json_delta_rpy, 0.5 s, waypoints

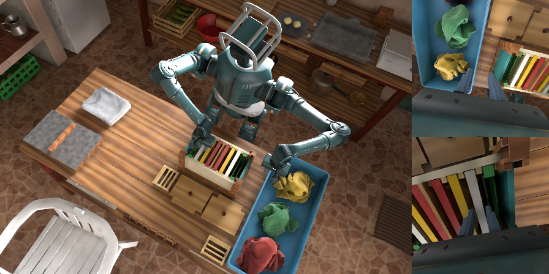R 374 -22 169, 0 0 -100, -1 -100 0, 25. L 402 335 303, 0 0 -100, -1 -100 0, 36. Base. Camera 1020 252 1548, -45 -18 -88, -47 88 6

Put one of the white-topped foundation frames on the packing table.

{"right": {"position": {"x": -0.1, "y": 0.4, "z": -15.3}}, "left": {"position": {"x": -0.2, "y": 0.0, "z": 0.2}}, "base": {"forward": -0.1, "left": -0.2, "turn_left": 0.0}}
